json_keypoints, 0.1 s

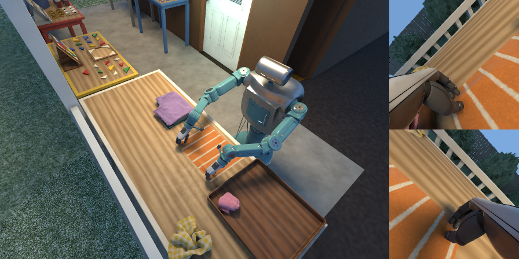R 762 -140 816, -3 -1 -100, 100 -1 -3, 17, tips 15 31 125, 21 63 125, 4 61 125. L 767 167 816, -3 0 -100, -100 2 3, 16, tips 15 -31 124, 21 -61 125, 4 -62 125. Base. Camera 1242 539 1970, -41 -48 -77, -79 61 4
{"right": {"points": [765.3, -138.8, 935.8, 743.7, -139.3, 816.4, 780.2, -139.9, 815.4], "thumb": [14.8, 30.6, 124.5], "index": [21.3, 63.3, 125.3], "middle": [3.8, 61.0, 125.4]}, "left": {"points": [770.3, 167.1, 935.8, 749.3, 167.7, 816.3, 784.9, 167.1, 815.4], "thumb": [15.0, -30.9, 124.4], "index": [20.9, -60.7, 125.3], "middle": [3.7, -62.5, 125.0]}, "base": [0.0, 0.0, 0.000]}

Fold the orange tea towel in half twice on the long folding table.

{"right": {"points": [766.1, -139.8, 931.8, 748.6, -140.5, 812.3, 776.2, -140.9, 811.4], "thumb": [14.8, 35.5, 124.5], "index": [21.3, 58.3, 125.3], "middle": [3.8, 56.0, 125.4]}, "left": {"points": [770.6, 166.9, 931.7, 756.9, 167.5, 812.1, 776.9, 167.2, 811.4], "thumb": [15.0, -35.5, 124.4], "index": [20.9, -56.2, 125.3], "middle": [3.7, -58.4, 125.0]}, "base": [0.1, 0.0, 0.000]}
